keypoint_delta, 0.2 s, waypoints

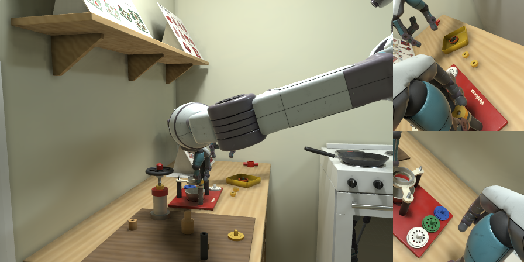R 120 292 1510, 0 100 0, -100 0 -1, 38, tips 22 18 153, 21 98 155, 8 54 93. L 13 340 1250, -1 100 -2, -43 -2 -90, 18, tips 22 -38 153, 34 -77 154, 9 -76 154. Base. Camera 457, 0 12 99, 100 1 0

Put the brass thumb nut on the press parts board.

R500500500505501500496501500t500500500i500499500m500500500 L500500499514501514486500491t501487496i499506498m500505498 B500500500
